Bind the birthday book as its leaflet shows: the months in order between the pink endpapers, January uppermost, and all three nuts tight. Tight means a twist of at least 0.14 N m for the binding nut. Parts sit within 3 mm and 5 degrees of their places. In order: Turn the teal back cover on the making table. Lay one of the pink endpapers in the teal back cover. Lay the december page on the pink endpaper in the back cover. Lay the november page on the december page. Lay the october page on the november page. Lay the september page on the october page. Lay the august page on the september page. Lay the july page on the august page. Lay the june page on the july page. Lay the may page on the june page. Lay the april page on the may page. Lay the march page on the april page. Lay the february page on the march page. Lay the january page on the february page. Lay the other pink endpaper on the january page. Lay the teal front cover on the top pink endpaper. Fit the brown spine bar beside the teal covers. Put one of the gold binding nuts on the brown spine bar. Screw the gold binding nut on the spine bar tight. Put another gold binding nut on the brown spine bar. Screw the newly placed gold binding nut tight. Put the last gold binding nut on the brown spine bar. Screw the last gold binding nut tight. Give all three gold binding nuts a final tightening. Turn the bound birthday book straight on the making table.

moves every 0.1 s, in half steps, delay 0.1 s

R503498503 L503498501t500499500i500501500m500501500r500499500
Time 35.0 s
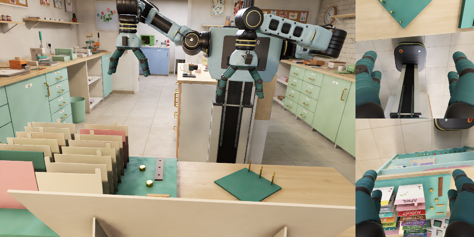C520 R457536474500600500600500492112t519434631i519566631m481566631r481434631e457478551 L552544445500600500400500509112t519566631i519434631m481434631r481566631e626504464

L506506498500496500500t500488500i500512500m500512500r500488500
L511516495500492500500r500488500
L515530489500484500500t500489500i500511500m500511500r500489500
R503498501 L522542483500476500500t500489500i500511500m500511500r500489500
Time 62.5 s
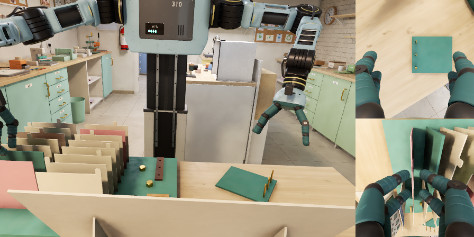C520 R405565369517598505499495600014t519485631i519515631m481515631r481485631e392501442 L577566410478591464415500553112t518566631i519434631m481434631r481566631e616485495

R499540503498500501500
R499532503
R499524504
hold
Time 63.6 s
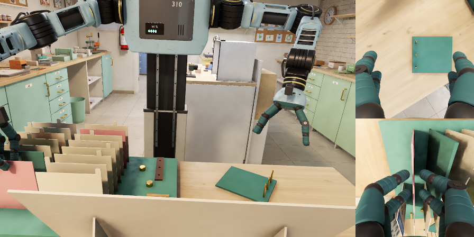C520 R405573369517598504499496600014t519485631i519515631m481515631r481485631e395504442 L577566410478591464415500553112t518566631i519434631m481434631r481566631e616485495

hold
Rt500506500i500495500m500495500r500505500
Rt500506500i500495500m500495500r500505500
Rt500506500i500495500m500495500r500505500
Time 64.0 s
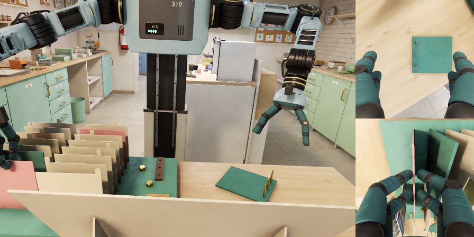C520 R405573369517598504499496600005t519490631i519511631m481511631r481489631e395504442 L577566410478591464415500553112t518566631i519434631m481434631r481566631e616485495

Ri500495500m500495500r500505500
Rt500508496i500487494m500488494r500512494
Rt500516490i500475484m500475484r500523485
Rt500523484i500467475m500467475r500532476
Rt500522486i500468477m500468477r500531478
Rr500530478
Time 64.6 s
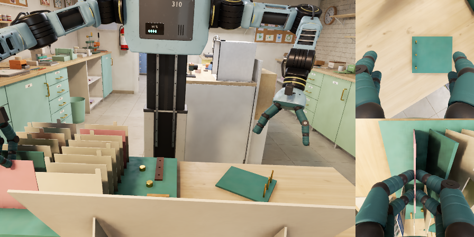C520 R405573369517598504499496600000t519495630i519506631m481506630r481494630e395504442 L577566410478591464415500553112t518566631i519434631m481434631r481566631e616485495

Rt500521487m500469478
hold
R501498502e503488495
Re500476492
Re499466490
Re499464490
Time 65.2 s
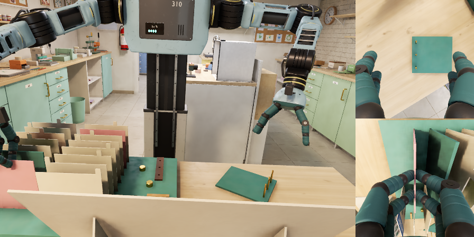C520 R405573369517598504498496600000t519495630i519506631m481506630r481494630e394503442 L577566410478591464415500553112t518566631i519434631m481434631r481566631e616484495

Re503464489
Re505464488
Re507466487
R497488503
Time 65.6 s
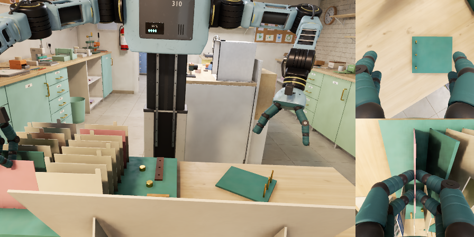C520 R405573369517598504499496600000t519495630i519506631m481506630r481494630e394497440 L577566410478591464415500553112t518566631i519434631m481434631r481566631e616484494

R497474505
R499454503
R501436502
R504414499
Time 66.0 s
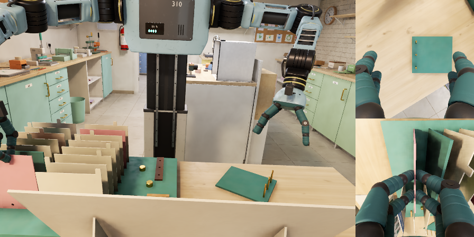C520 R405570369517598504499496600000t519495630i519506631m481506630r481494630e393492440 L577566410478591464415500553112t518566631i519434631m481434631r481566631e616484495

R504394499
R503378497
R499366498
R499360498e502440499
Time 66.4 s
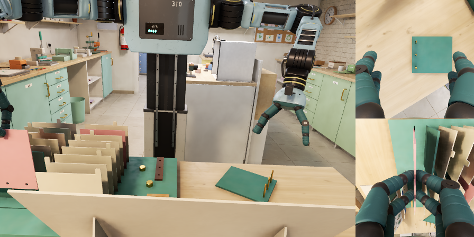C520 R406551368517598504499497600000t519495630i519506631m481506630r481494630e389485441 L577566410478591464415500553112t518566631i519434631m481434631r481566631e616484495

R503360501
R521376512504506492500
R542396527508514487500
R566432542512524479500
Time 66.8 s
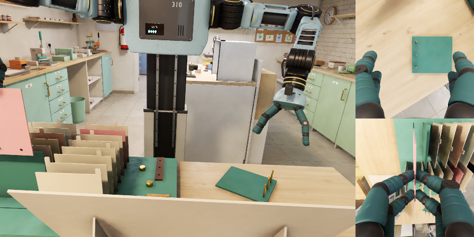C520 R407530368519598504500496600000t519495630i519506631m481506630r481494630e388475442 L577566410478591464415500553112t518566631i519434631m481434631r481566631e616485495

R581464552515530474500
R589486558516534472500
R592494559518536469500
R594498561518536469500
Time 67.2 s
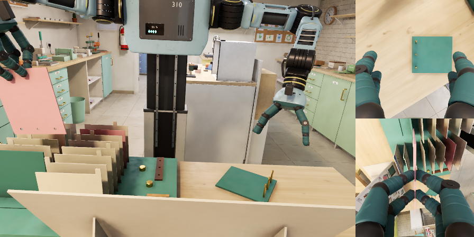C520 R421523376532594507516487598000t519495630i519506631m481506630r481494630e384473446 L577566410478591464415500553112t518566631i519434631m481434631r481566631e616485495

R595498563518536469500
R597500562518536469500
R598502559518536469500e475512527
R600508559517536467500
